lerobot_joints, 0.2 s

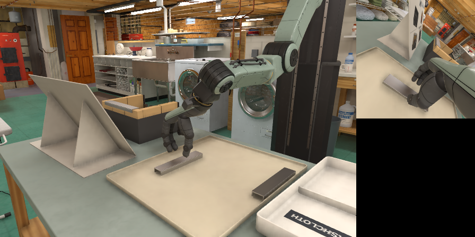R joints 18 32 59 -37 -91 90, 617 -310 55, 0 -1 -100, -33 -95 1, 40, tips 19 27 149, 31 86 150, 8 86 150, -13 49 79. Torso joints 785. Base. Camera 1277 37 370, -85 -45 -28, -46 89 -2
{"j1.pos": 18.4, "j2.pos": 31.8, "j3.pos": 59.5, "j4.pos": -37.4, "j5.pos": -91.1, "j6.pos": 89.9, "grip.pos": 34, "thumb_x.pos": 19.4, "thumb_y.pos": 26.8, "thumb_z.pos": 148.9, "index_x.pos": 30.8, "index_y.pos": 85.6, "index_z.pos": 150.0, "middle_x.pos": 7.8, "middle_y.pos": 85.6, "middle_z.pos": 150.0, "ring_x.pos": -13.4, "ring_y.pos": 48.7, "ring_z.pos": 79.3, "t1.pos": 785.1, "forward.pos": 0.0, "left.pos": 0.0, "turn_left.pos": 0.0}

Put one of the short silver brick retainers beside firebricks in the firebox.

{"j1.pos": 18.2, "j2.pos": 32.2, "j3.pos": 57.8, "j4.pos": -37.0, "j5.pos": -90.6, "j6.pos": 91.3, "grip.pos": 34, "thumb_x.pos": 19.3, "thumb_y.pos": 26.0, "thumb_z.pos": 148.9, "index_x.pos": 30.8, "index_y.pos": 86.0, "index_z.pos": 149.9, "middle_x.pos": 8.2, "middle_y.pos": 85.9, "middle_z.pos": 150.0, "ring_x.pos": -13.4, "ring_y.pos": 48.7, "ring_z.pos": 79.1, "t1.pos": 785.1, "forward.pos": 0.0, "left.pos": 0.0, "turn_left.pos": 0.0}
